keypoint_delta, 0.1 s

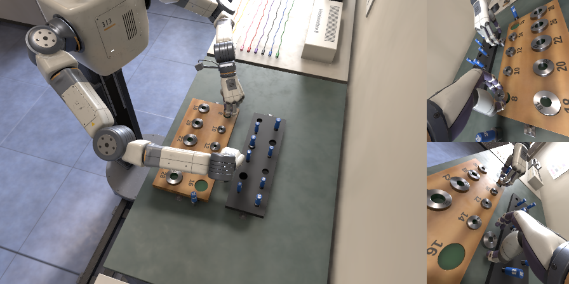R 39 960 559, 0 100 0, 31 0 95, 65, tips 15 7 124, 23 86 125, 6 87 125, -10 40 66, -22 39 59. L 54 958 828, 0 100 0, -28 0 96, 24, tips 15 -27 124, 24 -66 126, 5 -66 125, -10 -42 56, -22 -42 51. Camera 1009, 0 82 58, 100 0 0

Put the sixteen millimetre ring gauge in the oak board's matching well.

R500501500499500496501500504t500500500i500500500m500500500r500500500l500500500 L501500499502500488494500516t502480494i498512496m500508497r500500500l500500500
